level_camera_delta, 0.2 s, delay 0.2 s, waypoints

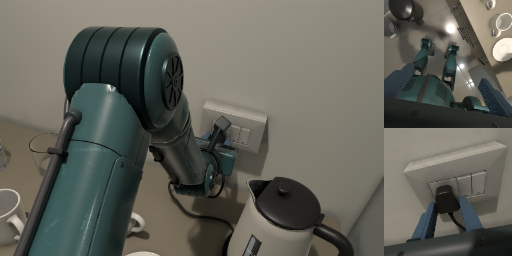R 99 453 574, 30 30 91, 95 0 -31, 37. L -350 181 123, 0 100 0, 89 0 46, 110. Camera 640, 5 59 80, 100 -9 0

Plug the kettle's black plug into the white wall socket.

R505500517501500500463 L500500501500500500500
